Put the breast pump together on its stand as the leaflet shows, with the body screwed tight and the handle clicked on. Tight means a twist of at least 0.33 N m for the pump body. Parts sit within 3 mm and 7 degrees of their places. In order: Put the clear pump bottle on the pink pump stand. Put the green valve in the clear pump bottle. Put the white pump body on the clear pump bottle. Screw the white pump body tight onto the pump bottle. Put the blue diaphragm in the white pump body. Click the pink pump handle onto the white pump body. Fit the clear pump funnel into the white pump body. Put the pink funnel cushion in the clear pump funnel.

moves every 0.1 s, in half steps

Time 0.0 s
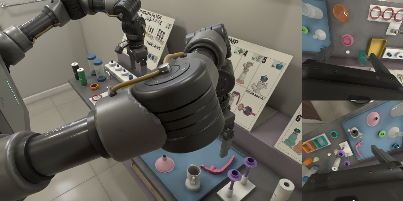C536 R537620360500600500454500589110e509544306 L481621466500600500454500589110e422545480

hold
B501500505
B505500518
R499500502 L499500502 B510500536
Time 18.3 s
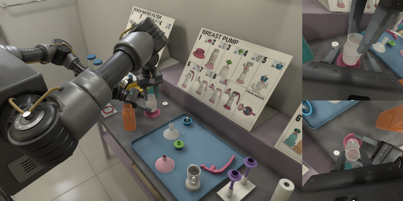C536 R492654463500600500408500461040e495559406 L494665463592537485485499401075e384603498

L514508499
hold
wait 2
L501498498
L503498500503500500500
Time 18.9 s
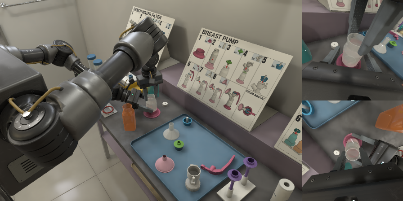C536 R492654463500600500408500461040e495559406 L496665463592537486485500401075e385604497

hold
L500500500
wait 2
L500500500500500500465
hold
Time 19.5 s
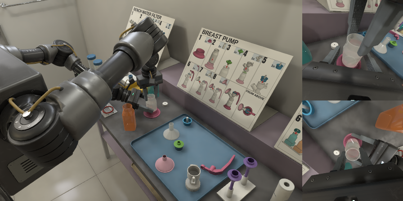C536 R492654463500600500408500462040e495559406 L496665463592537486485501401075e385604497

hold
hold
hold
hold
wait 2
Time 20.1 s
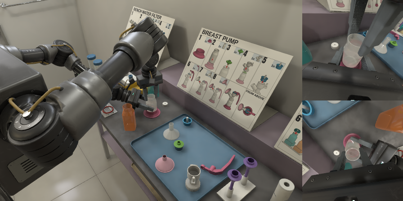C536 R492654463500600500408500462040e495559406 L496665463592537486485501401051e385604497

R500500500500500500514
hold
hold
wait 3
R501484498
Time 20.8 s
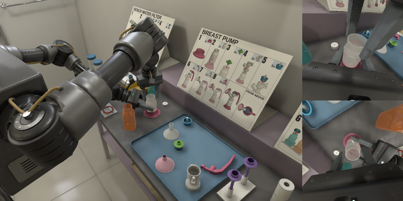C536 R492654463500600500408500461054e495559406 L496665463592537486485501401051e385604497

R503468497
R506454489500496500500
R510454482500492500497
R516460469500484500500
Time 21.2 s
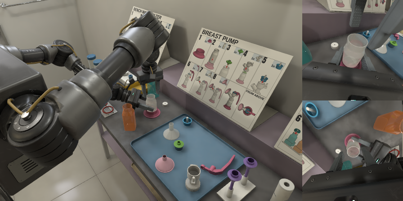C536 R493647462500600500409500459054e496553403 L496665463592537486485501401051e385604497

R521472455500476500500
R525488445500468500497e539466460
R529500441499464502494e537470458
R531504438497462500500e543480455
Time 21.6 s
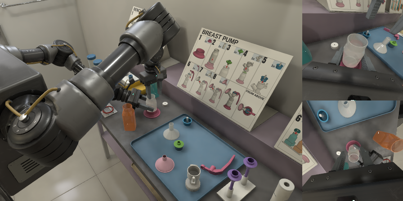C536 R498644452500600501418500442045e504546395 L496665463592537486485501401051e385604497

R531504438498462499497e551494451
R531504438500462500500
R531506438500462500497
R530506436499464502500e545502449
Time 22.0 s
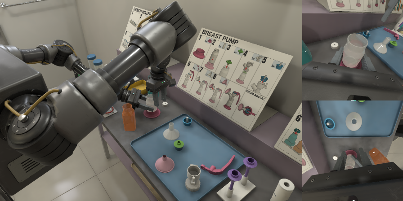C536 R504645440500600500436500423039e513545386 L496665463592537486485501401051e385604497

R528508435500464500500e547506443
R528514432500462500500
R531520432500462500496e540508445
R532522430498462499500e543518442
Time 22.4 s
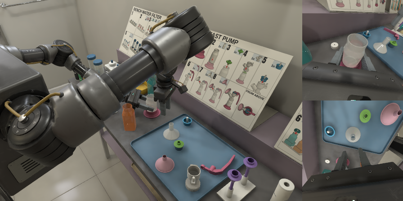C536 R509647427500600501457501410035e521546375 L496665463592537486485501401051e385604497

R533524429497462500500e547530438
R535524430500462500500
R531528435500464500497
R527534439500466500500e532530446
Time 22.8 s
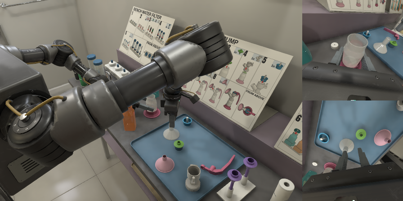C536 R516652413500600500481500402032e529551363 L496665463592537486485501401051e385604497

R524540447500468500500e528540453
R519544459500472500500e522538464
R514546470500478500500
R508538481500486500500
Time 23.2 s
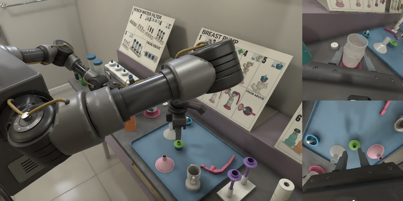C536 R520661405500600500501500400032e534558355 L496665463592537486485501401051e385604497

R505528488498492499500
R502516494
hold
R500500500
